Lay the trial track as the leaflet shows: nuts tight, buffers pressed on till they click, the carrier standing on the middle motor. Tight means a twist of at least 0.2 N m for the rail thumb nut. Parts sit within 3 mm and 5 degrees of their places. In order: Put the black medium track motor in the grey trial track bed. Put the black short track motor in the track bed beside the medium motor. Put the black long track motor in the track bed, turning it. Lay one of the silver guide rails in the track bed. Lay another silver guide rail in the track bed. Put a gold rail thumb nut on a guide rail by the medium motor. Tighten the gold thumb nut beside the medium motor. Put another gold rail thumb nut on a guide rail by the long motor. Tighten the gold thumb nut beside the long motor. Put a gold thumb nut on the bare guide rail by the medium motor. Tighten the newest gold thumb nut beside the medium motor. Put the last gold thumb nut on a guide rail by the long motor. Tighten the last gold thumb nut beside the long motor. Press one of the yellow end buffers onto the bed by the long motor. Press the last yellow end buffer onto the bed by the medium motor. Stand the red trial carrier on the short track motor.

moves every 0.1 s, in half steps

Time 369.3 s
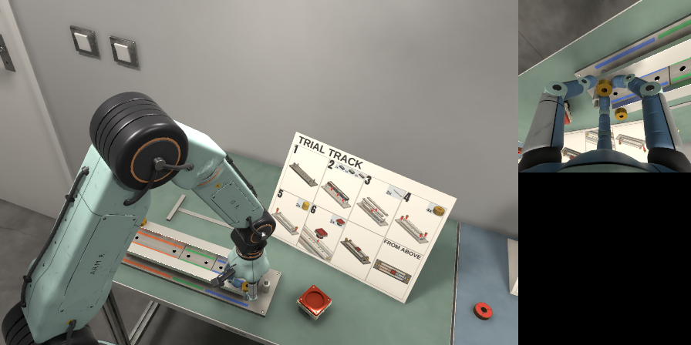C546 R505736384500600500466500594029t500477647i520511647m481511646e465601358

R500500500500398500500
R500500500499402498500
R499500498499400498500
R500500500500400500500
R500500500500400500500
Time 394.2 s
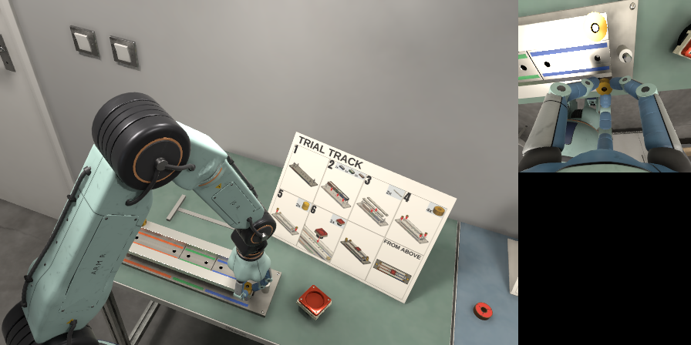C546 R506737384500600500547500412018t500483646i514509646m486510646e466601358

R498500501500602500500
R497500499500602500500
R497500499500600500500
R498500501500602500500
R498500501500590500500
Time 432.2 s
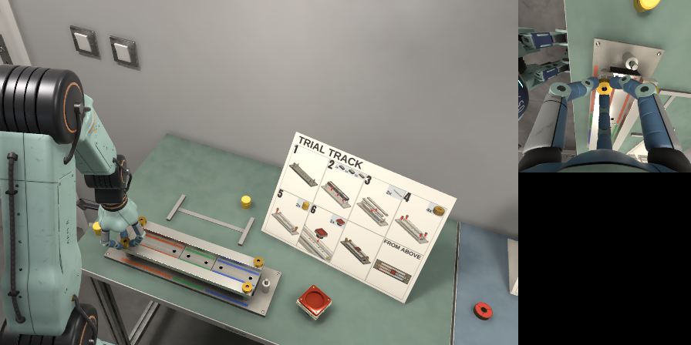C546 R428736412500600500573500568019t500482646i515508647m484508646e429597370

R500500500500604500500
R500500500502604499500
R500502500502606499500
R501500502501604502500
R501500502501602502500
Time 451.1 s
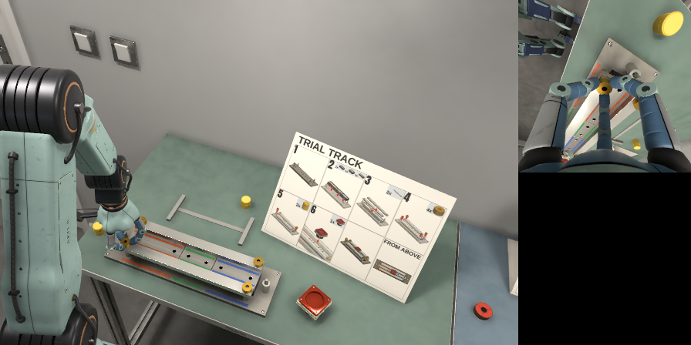C546 R428736412500600500541500591019t500483646i516508647m485508646e429598370

R501500502500600500500
R500498500500602500500
R501498502500602500500
R501500502500600500500
R500498500502602499500
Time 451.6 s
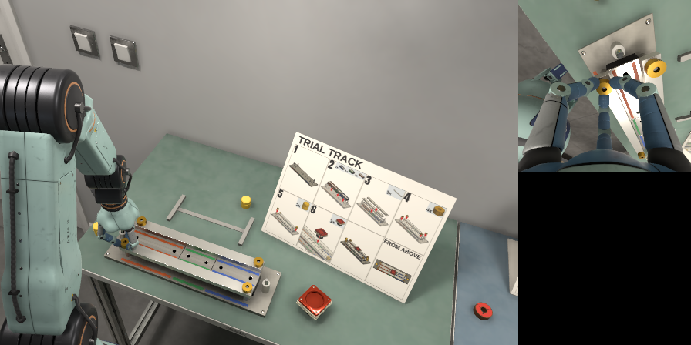C546 R428736412500600500598500519019t500483646i515508646m484508646e429598370

R502498499502600499500
R500500500501600502500
R500500500501602502500
R502500499500602500500
R500498500500596500500
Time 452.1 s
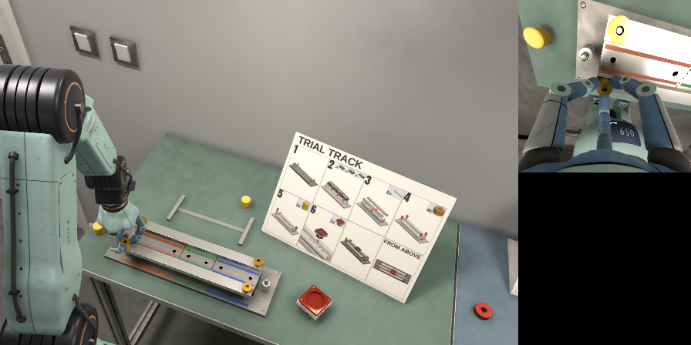C546 R428737412500600501573500432019t500483646i515509646m484508646e429598370

R500498500500580500500
R500498500500556500500
R500498500500532500500
Rt500505498i493497497m506496497
hold
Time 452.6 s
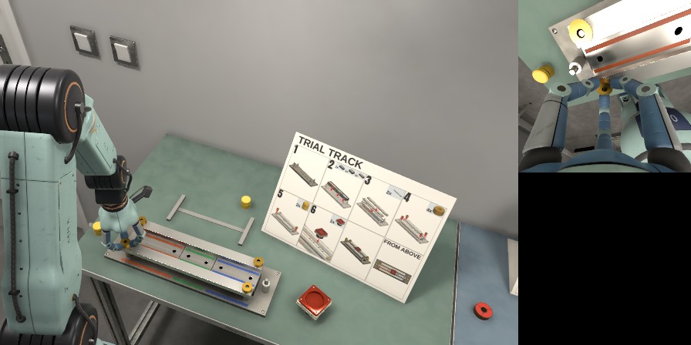C546 R428736412500600500536500407019t500483646i515509646m484509646e429598370

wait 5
Rt500503499i496498499m503498499
Rt500501500i499500500m501500500
Rt500498500i502501500m498501500
R500498500t500496500i503502500m497502500
hold
Ri503501500
Rt500498500
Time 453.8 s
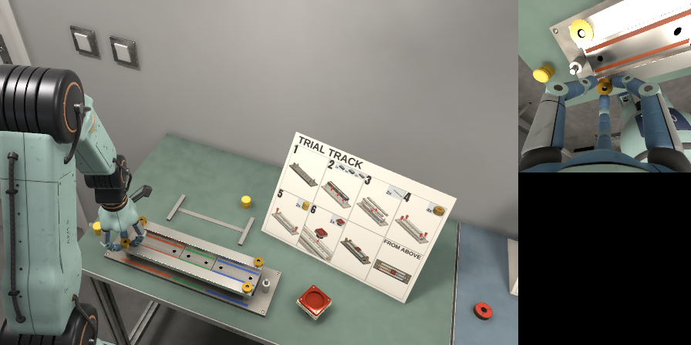C546 R428736412500600500536500407028t500479647i519511647m481511647e429597370

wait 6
R500502500
hold
hold
hold
R500500500500480500500
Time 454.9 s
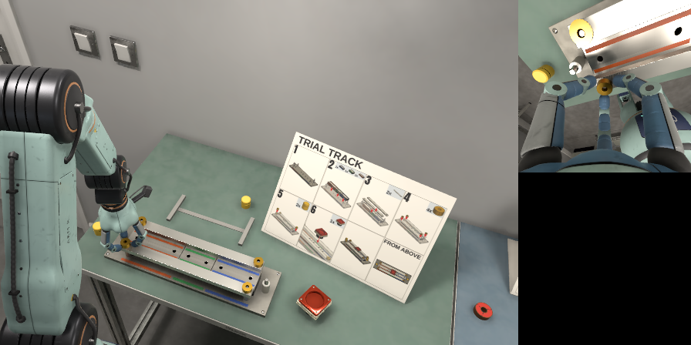C546 R428736412500600500536500407029t500477646i520511647m480511647e429598370

R500500500500454500500
R500500500500430500500
R500500500500410500500
R500500500500402500500
R500500500499400498500
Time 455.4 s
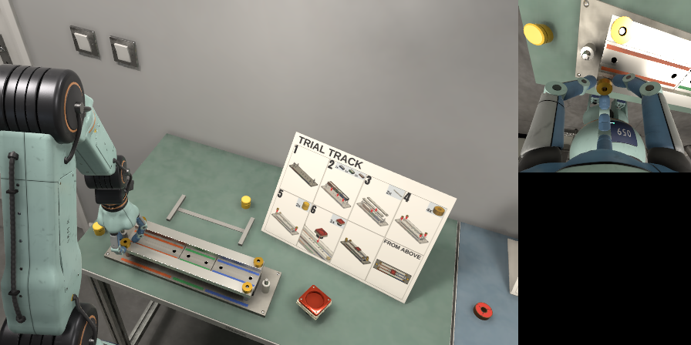C546 R428736412500600501587500450029t500477646i520511647m480511647e429598370

R500500500499398498500
R500500500500400500500
R500498500500398500500
R500498500500400500500
R500500500500398500500
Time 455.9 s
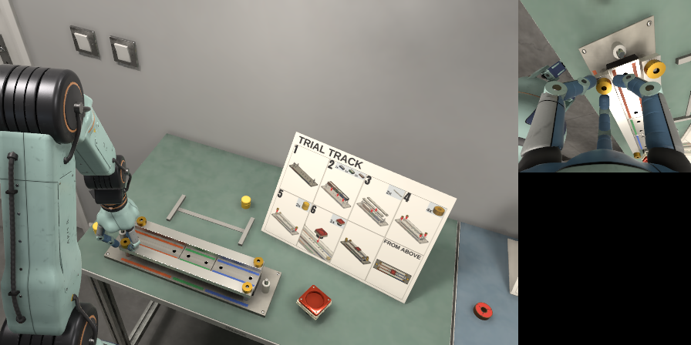C546 R428736412501600501591499541029t500477646i520511647m480511647e429597370

R500500500500398500500
R500500500499400498500
R500500500499400498500
R500500500497398499500
R500500500498400501500
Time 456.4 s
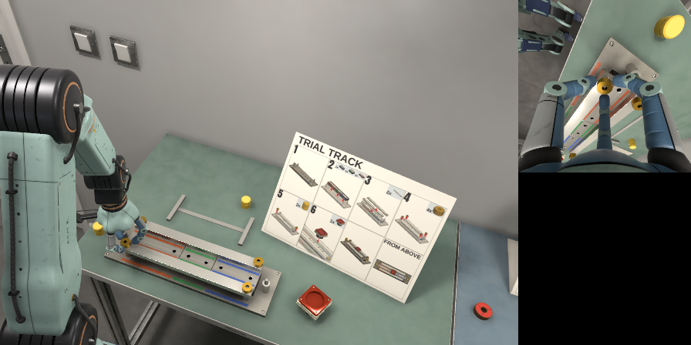C546 R428736412501600501519499598029t500477646i520511647m480511647e429597370

R500500500500402500500
R500500500500398500500
R500500500499398498500
R500500500499398498500
R498500501500398500500
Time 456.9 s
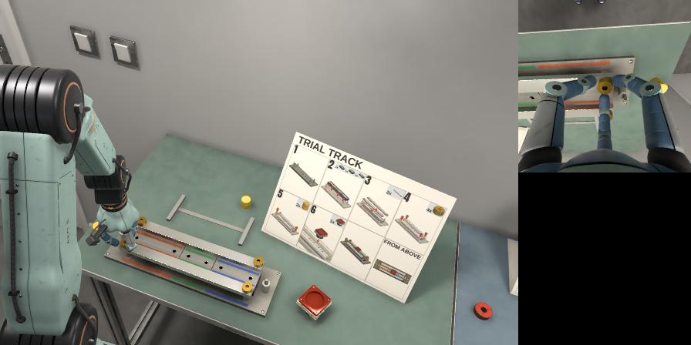C546 R428736412501600501432500574029t500477646i520511647m480511647e429597370

R498500501500398500500
R500500500499400498500
R500500500499400498500
R500500500500400500500
R500500500500402500500
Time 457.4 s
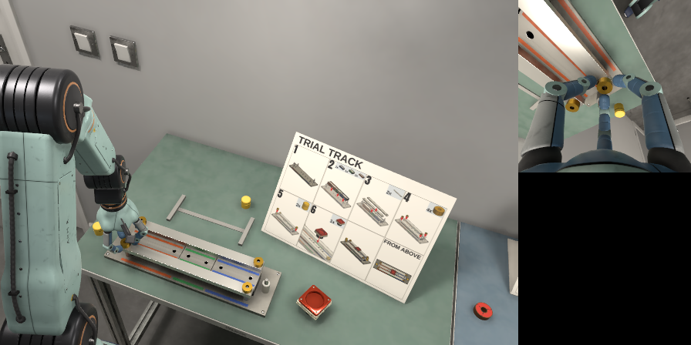C546 R427736412500600501401500487029t500477646i520511647m480511647e429597370

R500500500499400498500
R500500500499398498500
R500500500500400500500
R500500500500402500500
R500500500500420500500
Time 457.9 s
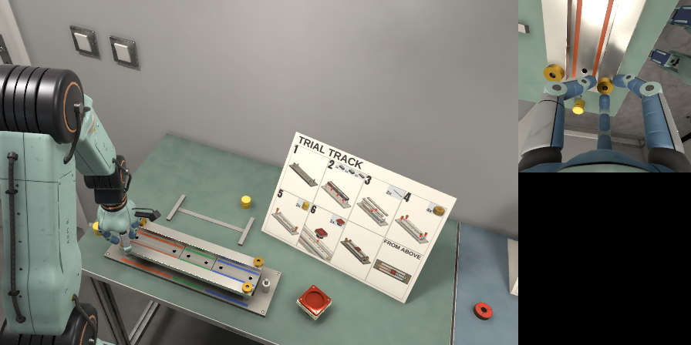C546 R427736412500600501451501413029t500477646i520511647m480511647e429597370

R500500500500442500500
R500500500500468500500
hold
R500498500
hold
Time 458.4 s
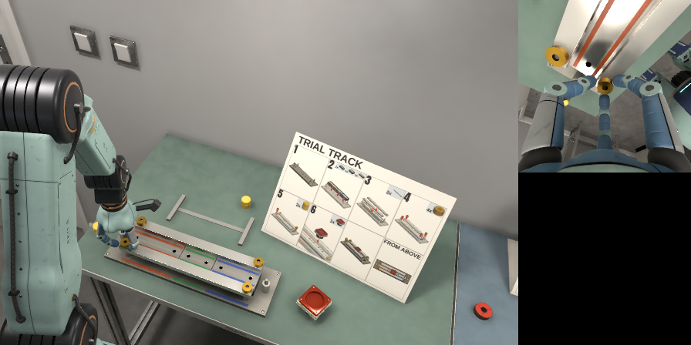C546 R427736412500600501477501403029t500477646i520511647m480511647e429597370

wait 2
Rt500505500i494497500m505497500
hold
Rt500505500m505497499
Rt500505500i499500499m505497499
Rt500502499i495498498m503499499
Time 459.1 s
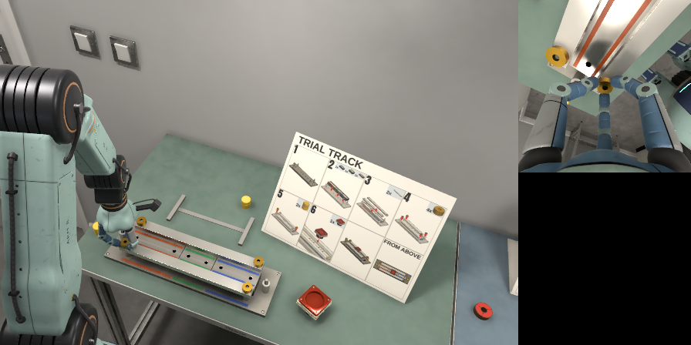C546 R427736412500600501476501403021t500482647i517510648m485509647e429597370

Rt500505498i491495496m507496497
Rt500505497i490494495m508496496
Ri491495496
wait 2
R500500500500520500500
R501500502500544500500
R501500502500570500500
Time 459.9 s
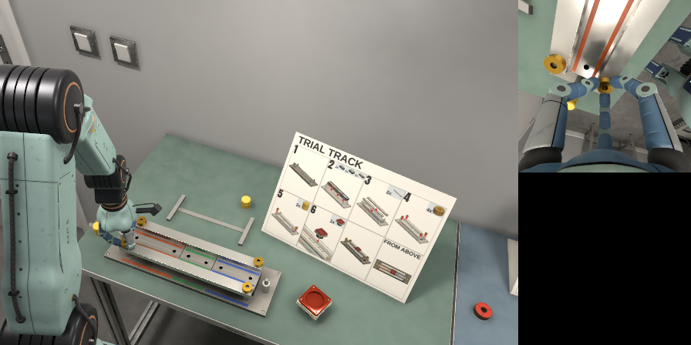C546 R428736412500600501455501411019t500483646i516508647m486509647e429597370

R500500500500592500500
R502500499500598500500
R502500499500600500500t500506497i489496495m508494495
R500500500500602500500i488495495m509493495
R500500500500600500500t500507497
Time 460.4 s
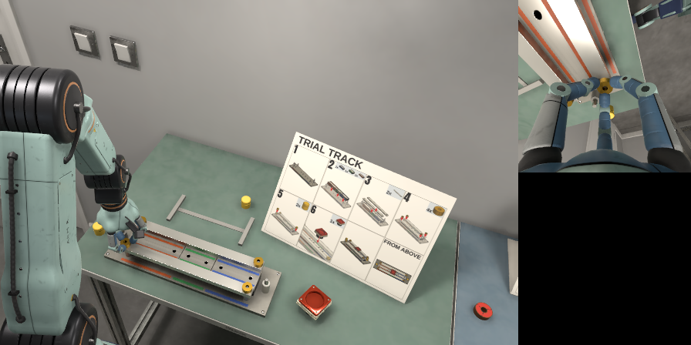C546 R428736412501600500402501482019t500483646i516508647m485509647e429597370

R500500500501602502500
R500500500501600502500
R500498500500600500500i488496495
R500498500500602500500
R500500500500600500500
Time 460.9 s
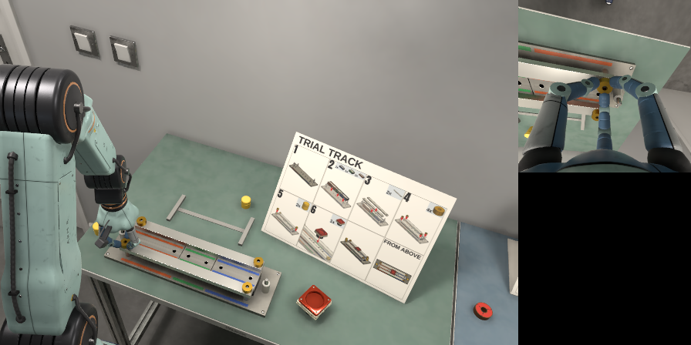C546 R428736412500600500428500570019t500483646i515508647m485508647e429597370

R500500500500600500500
R500500500500600500500
R500500500503600501500
R501500502503602501500
R501500502500602500500
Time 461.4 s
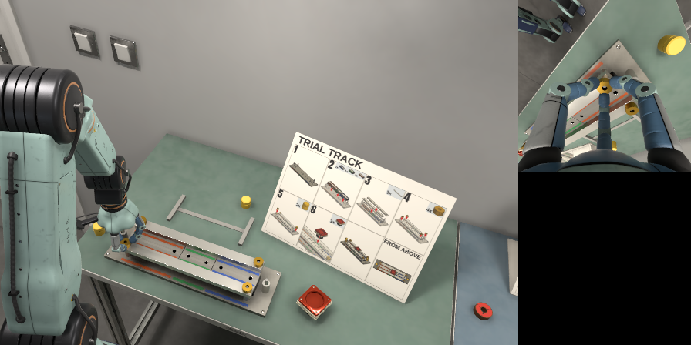C546 R428736412500600501515499599019t500483646i515508647m485508647e429597370

R501498502500600500500
R501498502500602500500
R501500502501602502500
R500500500501600502500
R500498500500600500500
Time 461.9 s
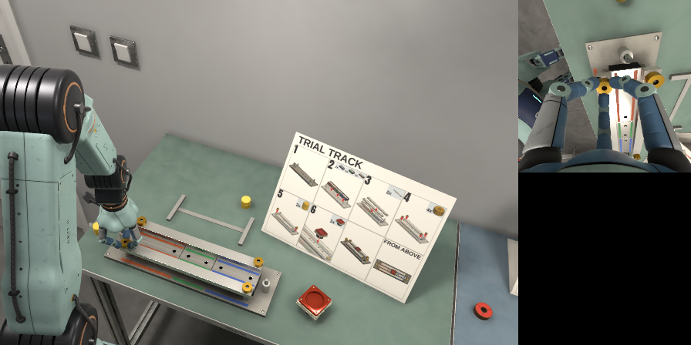C546 R428736412500600500589500545018t500483646i515508647m485508647e429597370

R500498500500600500500
R500498500502600499500
R500498500502602499500
R500498500500602500500
R500498500501600502500
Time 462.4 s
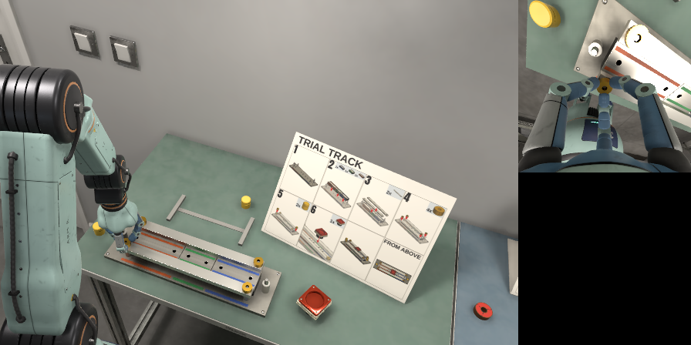C546 R428736412500600500589500454019t500483646i515508647m484508647e429597370

R500498500500602500500
R500498500500596500500
R500498500500580500500
R500498500500560500500
R500498500500530500500
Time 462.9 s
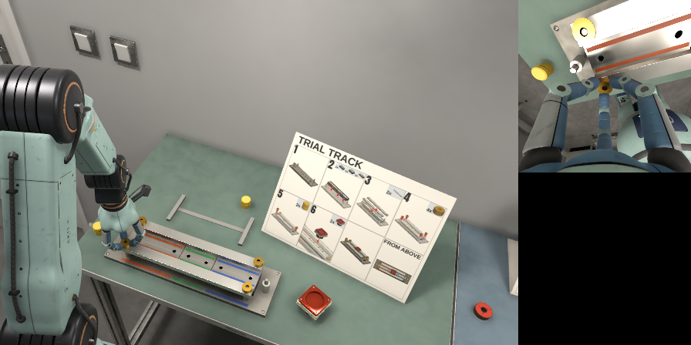C546 R428736412500600500537500407019t500483646i515508647m485508647e429597370

R500498500500510500500t500504498i492497496m508496496
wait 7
Rt500502499i496499498m504498498
Rt500500501i499500500m501500500
Rt500498500i502501500m498501500
R500498500t500496500i504502500m496502500
Rt500496499
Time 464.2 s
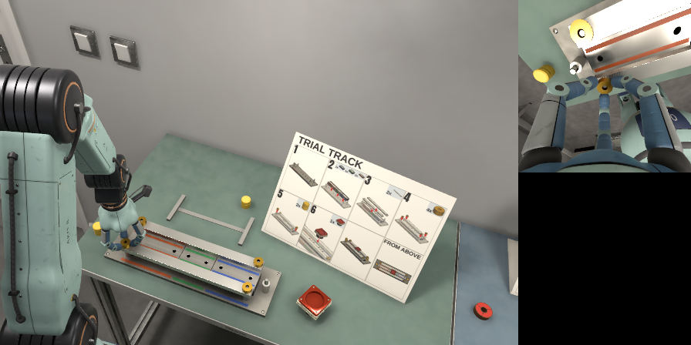C546 R428736412500600500536500407025t500479646i518510647m482510647e429597370

Rt500498500i503502500m497502500
Rt500499500m499501500
hold
Ri500500499
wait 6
R500502500500480500500
R500502500500454500500
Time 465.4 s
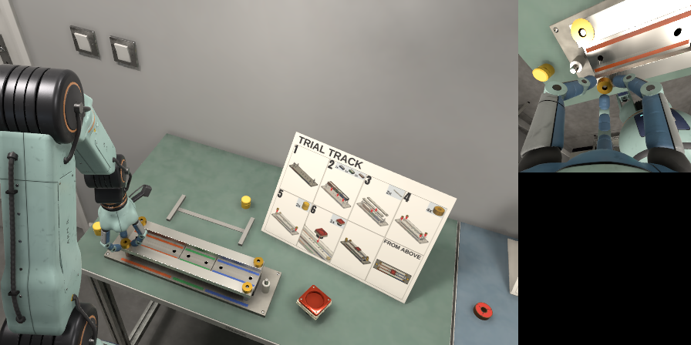C546 R428736412500600500541500409029t500478646i520511646m480511647e429597370

R500500500500428500500
R500500500500410500500
R500500500500402500500
R500500500500400500500
R500500500500398500500
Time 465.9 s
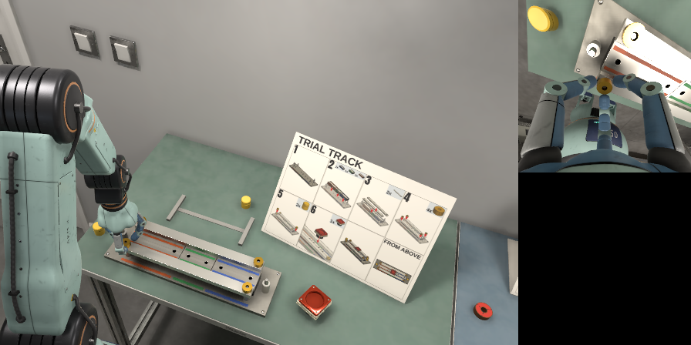C546 R428736412500600500595500467029t500478646i520511646m480511647e429597370

R500500500500400500500
R500500500500400500500
R500500500500398500500
R500500500499402498500
R500500500499400498500
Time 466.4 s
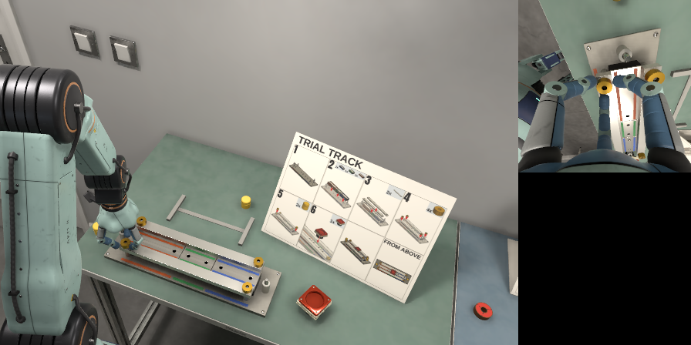C546 R428736412501600501582499557029t500478646i520511646m480511647e429597370

R500500500500398500500
R500500500500398500500
R500500500500400500500
R500500500499400498500
R500498500499400498500
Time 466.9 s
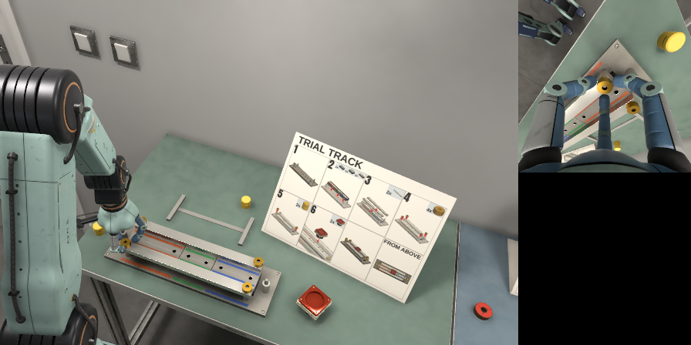C546 R428736412501600501501499600029t500478646i520511646m480511647e429597370

R500498500498398501500
R500500500498398501500
R501502502499398498500
R501500502499398498500
R500500500500398500500
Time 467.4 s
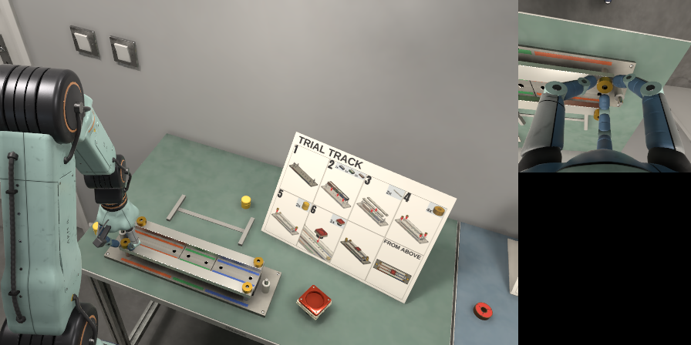C546 R428736412501600500419500559029t500478646i520511646m480511647e429597370

R500500500500398500500
R500500500500398500500
R500500500499400498500
R502500499499400498500
R500500500500398500500
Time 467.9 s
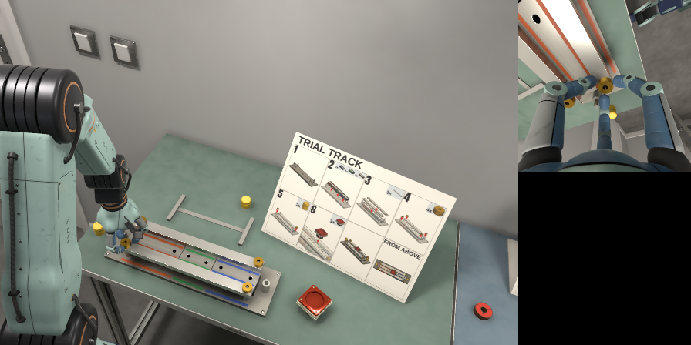C546 R428736412501600500405501468029t500478646i520511646m480511647e429597370

R500500500500400500500
R499500498500402500500
R499500498499404498500
R500500500499420498500
R501500502500440500500
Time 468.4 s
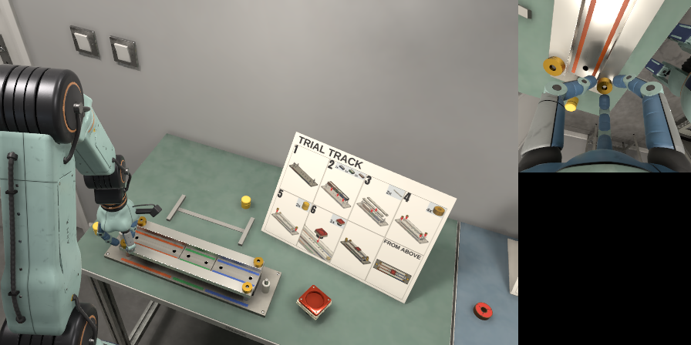C546 R428736412501600500464501407029t500478646i520511646m480511647e429597370

R500502500500468500500
R500504500
hold
hold
hold
Rt500505500i496498500m505497499
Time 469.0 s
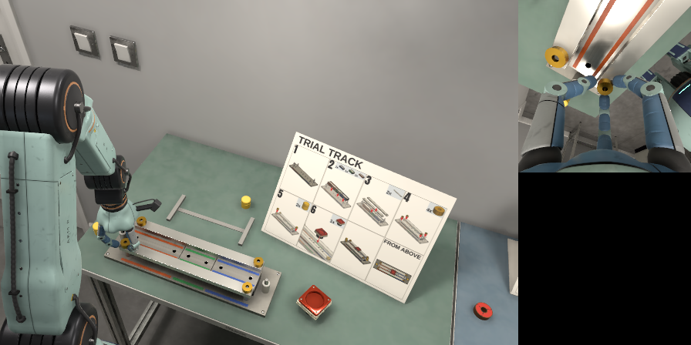C546 R428737412501600500478501403029t500478646i520511646m480511647e429598370

hold
Ri496498500m505497500
Rt500505500i496498500m500501500
Rt500499500i496498500
Rt500502499i497498499m504498498
Rt500505497i494496496m509494496
hold
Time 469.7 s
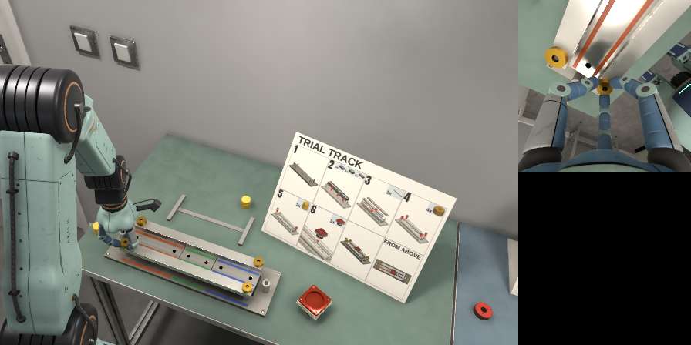C546 R428737412501600500477501403019t500482646i515509646m484509646e429598370

hold
Rm507496497
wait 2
R500498500500522500500
R500498500500546500500
R500500500501570502500
R500500500501590502500
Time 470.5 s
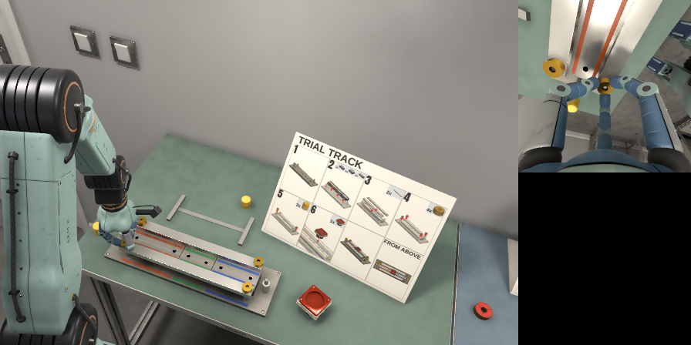C546 R428737412500600501449501414019t500483646i516508646m485509646e429598370

R500498500500600500500t500505498i492498497m506494497
R500498500500600500500t500506498i491498497
R500500500500602500500t500507497i490497496m508493496
R500500500500600500500t500508497
R500500500500600500500
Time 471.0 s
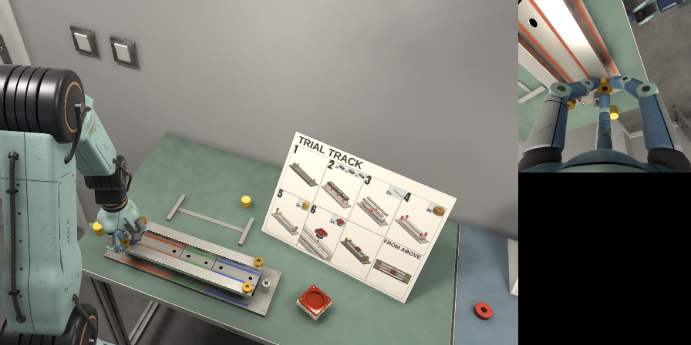C546 R428737412501600500400501491019t500483646i516508646m485509646e429598370

R500498500501602502500
R498498501501600502500
R501498502500602500500
R501498502500600500500
R500500500500602500500
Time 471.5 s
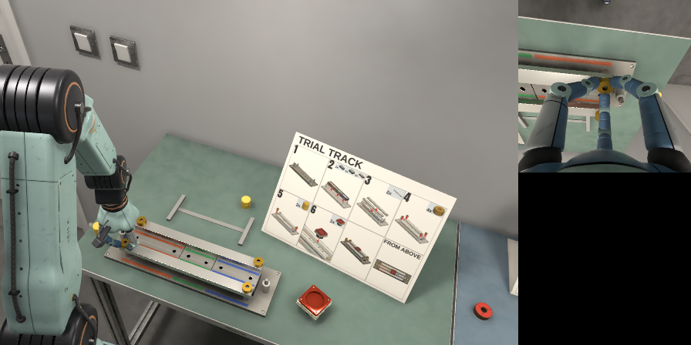C546 R428737412500600500435500576019t500483647i516508646m485508646e429598370

R501498502500600500500
R499498503500600500500
R499498503503602501500
R501498502503602501500
R501498502500600500500
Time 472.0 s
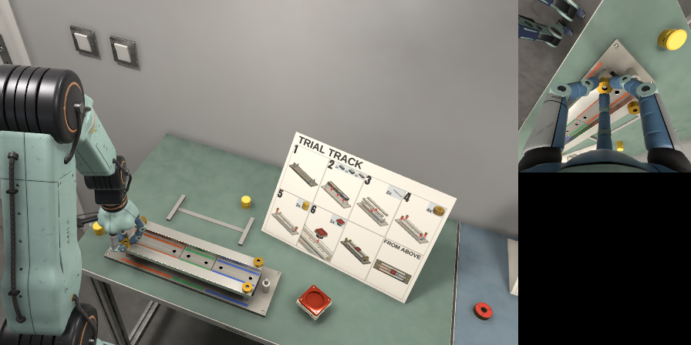C546 R428737412500600500522499597019t500482647i516508646m485508647e429598370

R501498502500602500500
R501498502503600501500i490498495
R501498502503600501500
R501498502500600500500t500508496m507493496
R501498502500600500500
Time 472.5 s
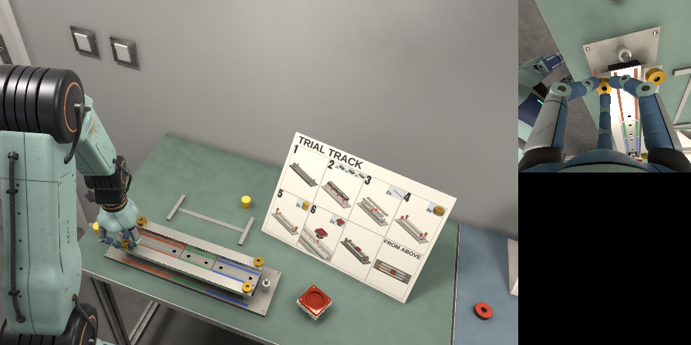C546 R428737412500600500592500538018t500483647i516506646m486510647e429598370

R500498500500600500500t500505498i492503498m503492497
R500498500500600500500t500505497m504490496
R500498500502602499500t500507497i491503498m504488496
R500500500502598499500t500509496i492499497m504487495
R498500501501574502500i493498497m506486494
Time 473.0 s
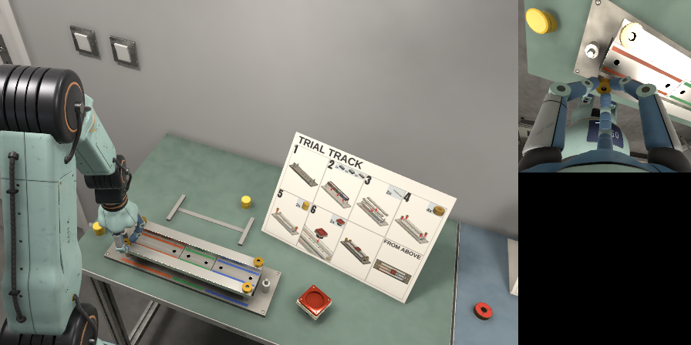C546 R428736413501600501586500449019t500483646i514509646m485510647e429598370

R498500501501548502500t500505498i495499498m505491496
R500500500500538500500t500506497i494498497m505490496
R499500503500534500500t500507497i493498497m505488496
R499500503500486500500
Ri493498497
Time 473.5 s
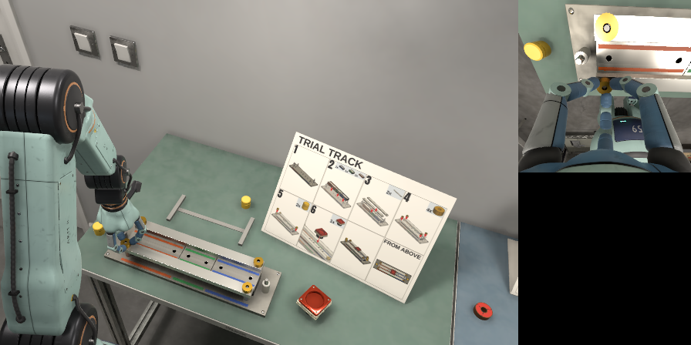C546 R428736412500600500571500430019t500483646i514510646m486511647e429598370

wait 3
R500502500t500513494i487491492m513484490
R500504500t500520489i478486485m522479482
Rt500523487i476484483m524478480
hold
Rm523478481
hold
hold
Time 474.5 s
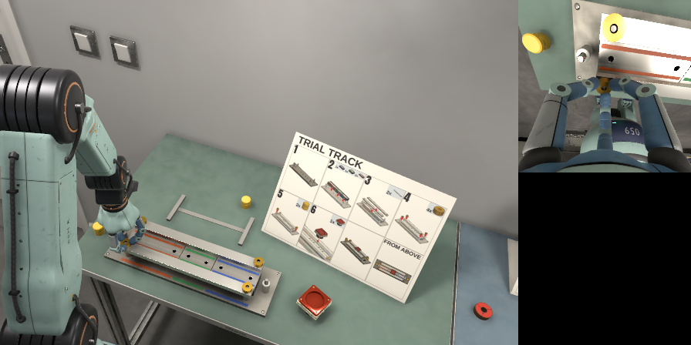C546 R428737412500600501575500433016t500483646i512509645m487509646e429598370

R498502501500506500500
R498502501500510500500
R499502503500514500500
R499502503500514500500i477485484m522477481
R499502503500514500500
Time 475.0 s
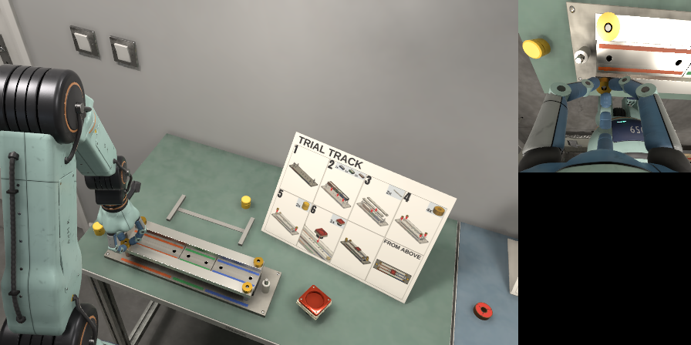C546 R428737412500600500568500427016t500483646i513508645m487510646e429598370

R499502503500514500500
R499502503500514500500
R499502503500514500500m521475481
R499502503500512500500i477487485m520475481
hold
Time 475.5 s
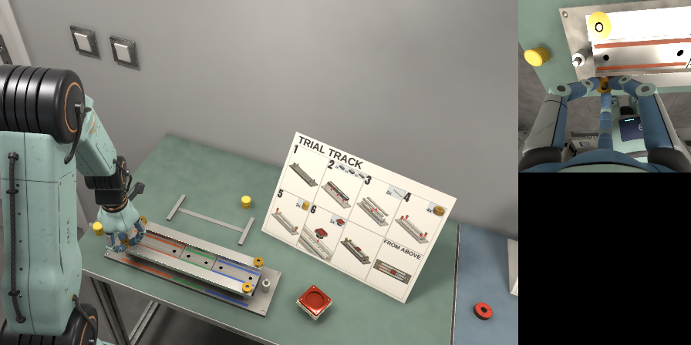C546 R428737412500600500559500419016t500483646i514508645m488510646e429598370

R499502503500506500500
R499502503500506500500
R499502503500506500500
Rt500523486m519474481
R499502503500504500500
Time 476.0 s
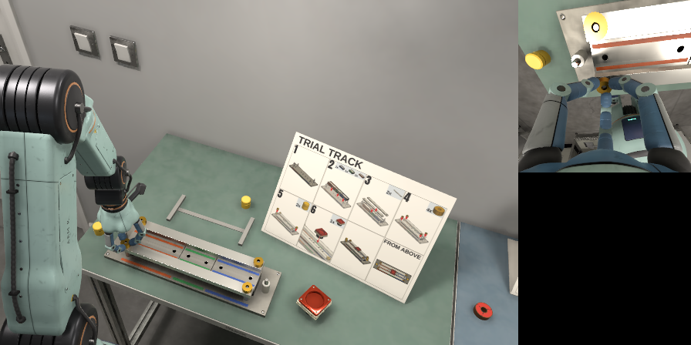C546 R428737412500600500556500417016t500483646i514508645m488510646e429598370

R499502503500506500500
R499502503500506500500
R499502503500506500500i477488485m518473481
R499502503500506500500
R499502503500506500500
